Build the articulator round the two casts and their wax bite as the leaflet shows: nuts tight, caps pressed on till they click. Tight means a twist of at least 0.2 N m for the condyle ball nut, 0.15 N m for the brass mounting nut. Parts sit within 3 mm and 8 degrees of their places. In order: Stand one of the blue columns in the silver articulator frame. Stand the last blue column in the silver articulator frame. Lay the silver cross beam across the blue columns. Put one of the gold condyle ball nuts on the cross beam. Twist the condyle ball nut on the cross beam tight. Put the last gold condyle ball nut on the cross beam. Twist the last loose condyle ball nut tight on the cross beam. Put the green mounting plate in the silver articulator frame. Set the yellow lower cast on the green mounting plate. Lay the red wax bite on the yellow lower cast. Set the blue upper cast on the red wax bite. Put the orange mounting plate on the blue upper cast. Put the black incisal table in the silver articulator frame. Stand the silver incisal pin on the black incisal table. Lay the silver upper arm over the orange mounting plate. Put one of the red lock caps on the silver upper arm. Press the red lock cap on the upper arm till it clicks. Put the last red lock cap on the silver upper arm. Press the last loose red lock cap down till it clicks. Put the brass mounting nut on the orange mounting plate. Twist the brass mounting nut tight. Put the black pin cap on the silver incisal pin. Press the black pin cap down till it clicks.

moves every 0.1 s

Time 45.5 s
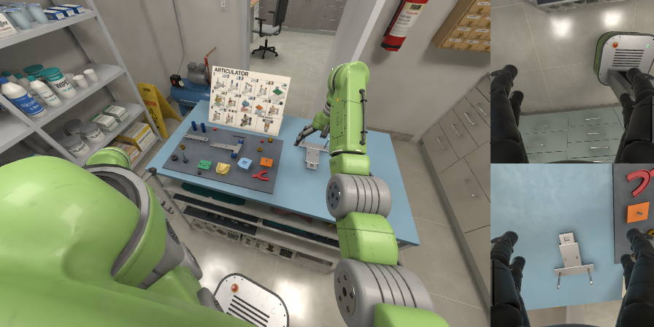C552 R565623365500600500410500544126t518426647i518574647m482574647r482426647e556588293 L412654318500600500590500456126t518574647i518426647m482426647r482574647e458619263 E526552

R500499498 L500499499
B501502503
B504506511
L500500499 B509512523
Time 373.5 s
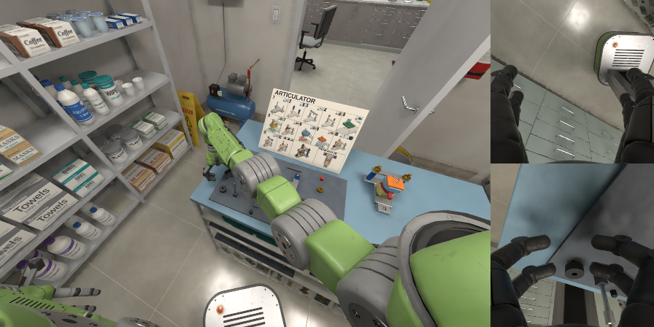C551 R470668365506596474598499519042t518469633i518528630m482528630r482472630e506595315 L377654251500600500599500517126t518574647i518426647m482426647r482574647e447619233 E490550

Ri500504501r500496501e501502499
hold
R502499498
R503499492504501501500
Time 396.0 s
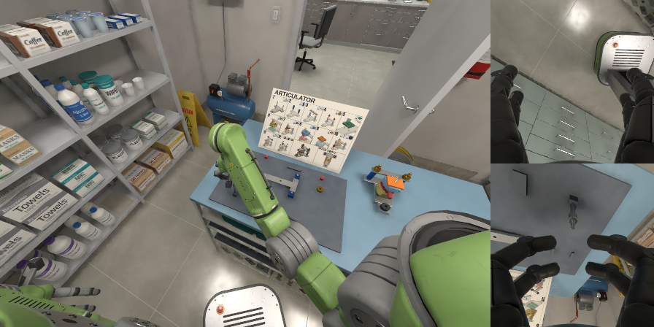C551 R487641350502597526400500507032t518476630i518524630m482523630r482476630e526616277 L376654252500600500599500517126t518574647i518426647m482426647r482574647e446618233 E490550

Re499503500
hold
hold
hold
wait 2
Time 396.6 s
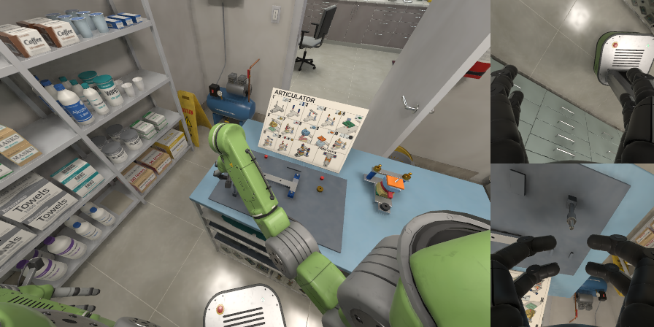C551 R487641350501597526400499507032t518476630i518524630m482523630r482476630e525617278 L376653252500600500599500517126t518574647i518426647m482426647r482574647e446618233 E490550

R502500500
hold
hold
hold
R501508501
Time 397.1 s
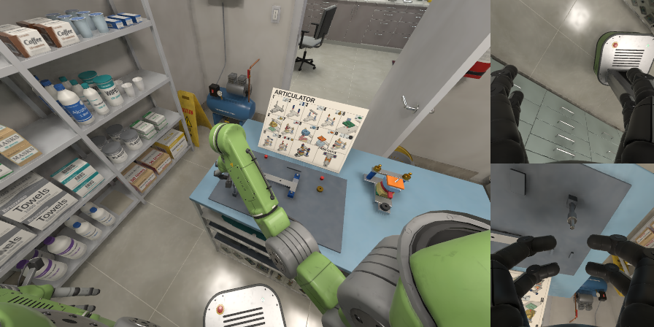C551 R487641350501597526400499507032t518476630i518524630m482523630r482476630e525617278 L376653252500600500599500517126t518574647i518426647m482426647r482574647e446618233 E490550

R501517503499500500500
R501520503
R501518501499500500500
R501516500
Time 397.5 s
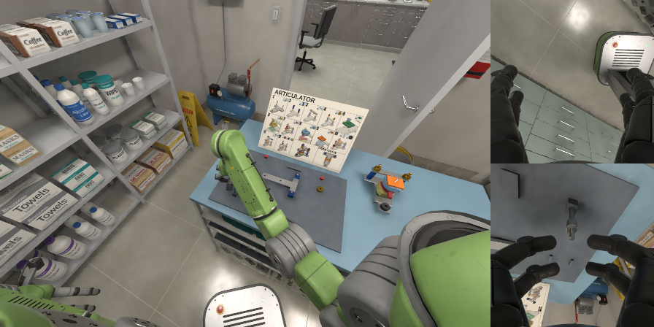C551 R487649351501597524400500507032t518476630i518524630m482523630r482476630e525621278 L376653252500600500599500517126t518574647i518426647m482426647r482574647e446618233 E490550

R501514499
R501513499
R501511499
R501507499
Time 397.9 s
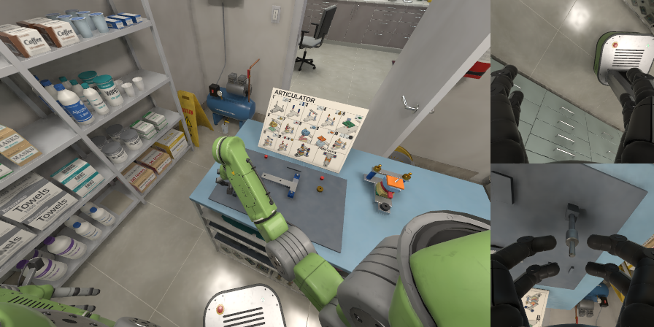C551 R487655351501597524400500507032t518476630i518524630m482523630r482476630e526624277 L376653252500600500599500517126t518574647i518426647m482426647r482574647e446618233 E490550

R501502499
hold
Rt500504500i500498500m500498500r500502500
Rt500507500i500495500m500496500r500505500
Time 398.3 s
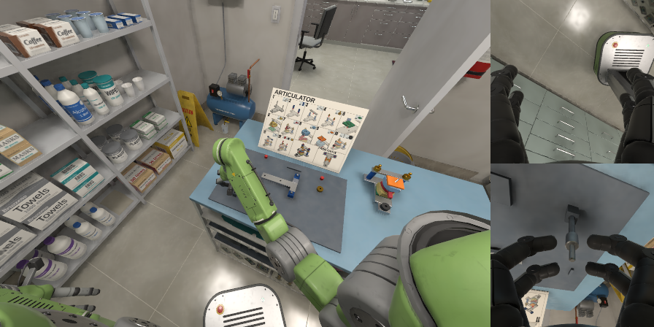C551 R487655351501597524400500507030t518478631i518523630m482523630r482477630e526625277 L376653252500600500599500517126t518574647i518426647m482426647r482574647e446618233 E490550

Rt500506500
Ri500495500m500496500r500505500
Rt500502500i500495500m500496500r500505500
Rm500496500r500505500
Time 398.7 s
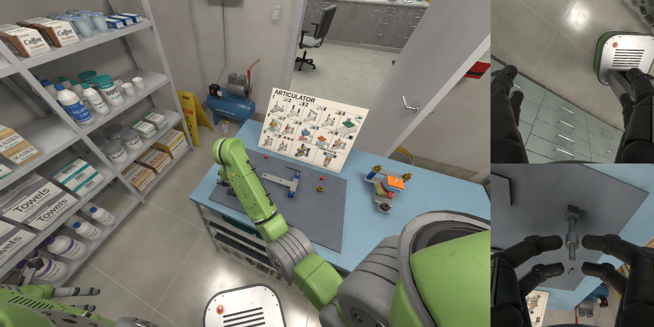C551 R487655351501597524400500507018t518483631i518517630m482518630r482483630e526625277 L376653252500600500599500517126t518574647i518426647m482426647r482574647e446618233 E490550

Rt500502500i500495500m500496500r500505500
Rt500503500i500495500m500496500r500505500
Rt500503500m500496500r500505500
Rt500504500i500495500m500496500r500505500
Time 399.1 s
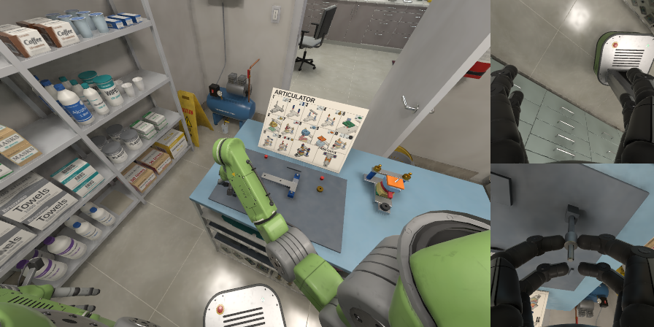C551 R487655351501597524400500507012t518485631i518513631m482514630r482489630e526625277 L376653252500600500599500517126t518574647i518426647m482426647r482574647e446618233 E490550

Rt500499500i500501500m500496500r500505500
Ri500501500m500496501r500505501
Rm500496500r500505500
Rm500495500
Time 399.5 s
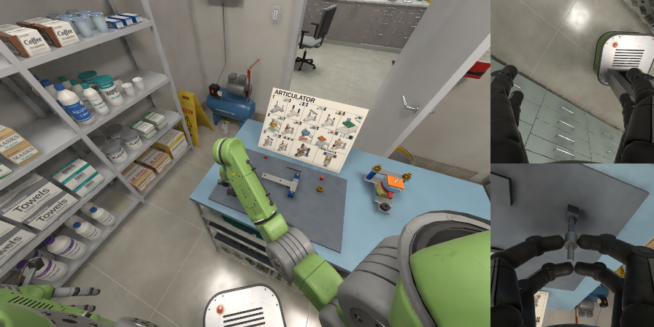C551 R487655351501597524400500507014t518484631i518514631m482509631r482494631e526625277 L376653252500600500599500517126t518574647i518426647m482426647r482574647e446618233 E490550

Rm500495500
Rt500503499i500498499m500498499r500502499
Rt500506498i500493497m500494496r500507496
Rt500506500i500495500m500497500r500502500
Rt500502499i500497498m500496498r500504498
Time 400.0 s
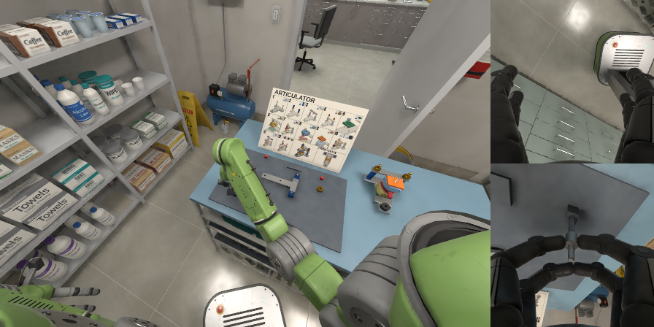C551 R487655351501597524400500507010t518487631i518513631m482507630r482495631e526625277 L376653252500600500599500517126t518574647i518426647m482426647r482574647e446618233 E490550

Rt500505497i500493496m500492496r500508495
Rt500507495i500488492m500487491r500512491
Rt500508495i500488493
Rt500508496i500487493m500487492r500513492
